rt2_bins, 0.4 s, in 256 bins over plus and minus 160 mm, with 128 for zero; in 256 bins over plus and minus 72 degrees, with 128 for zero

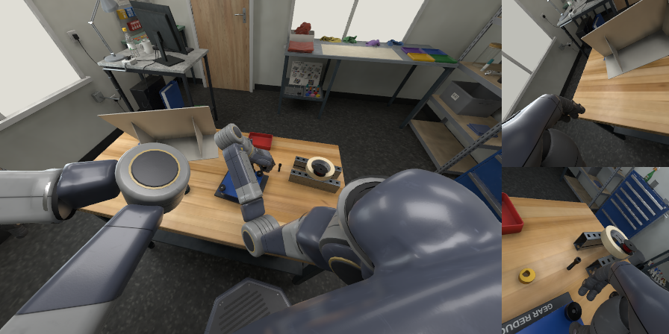R 475 -296 886, 0 0 -100, -25 -97 0, 38, tips 15 21 124, 23 73 126, 6 74 125, -10 40 66, -22 39 59. L 467 275 1120, 0 0 -100, -100 -1 0, 96, tips 15 12 123, 21 -106 124, 4 -106 125, -13 -107 122, -28 -104 102. Base. Head -30 50. Camera 101 -39 1438, 56 -32 -76, -50 -87 0

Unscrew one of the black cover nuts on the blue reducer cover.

0 129 127 112 128 127 128 188 128 132 128 128 123 128 128 124 128 128 128 128 128 128 128 128 128 128 128 128 128 0 128 128 128 128 128 128 128 128 128 128 128 128 128 128 128 128 128 128 128 128
